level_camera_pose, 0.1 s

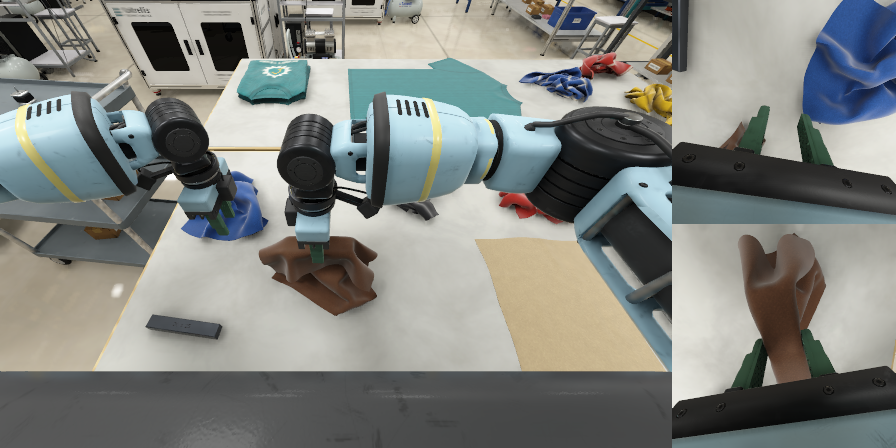R -32 410 268, 1 100 0, -2 0 -100, 42. L -228 422 336, 0 100 0, 1 0 100, 36. Base. Head 0 52. Camera 1359, 0 79 62, 100 0 0
R492602317501600500498500400042 L443605334500600500501500600036 B500500500 E500500

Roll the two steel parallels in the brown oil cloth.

R492607322500600500498500400032
